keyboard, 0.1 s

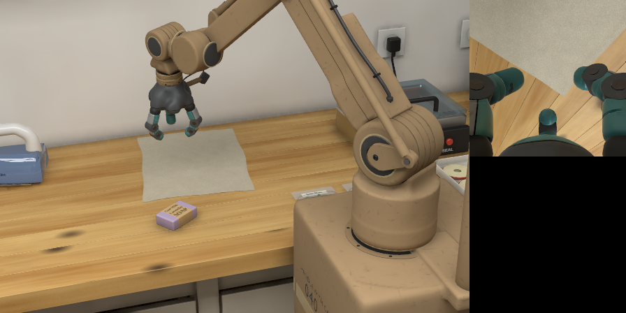R -171 737 1673, -2 99 14, 18 14 -97, 58, tips 0 -38 119, 35 20 120, -35 20 120. Camera 885, -2 44 90, 100 4 0

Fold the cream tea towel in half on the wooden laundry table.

> a13 f10 w20 i1 x6 thumb 0 -2 1 index 5 3 2 middle -5 3 2
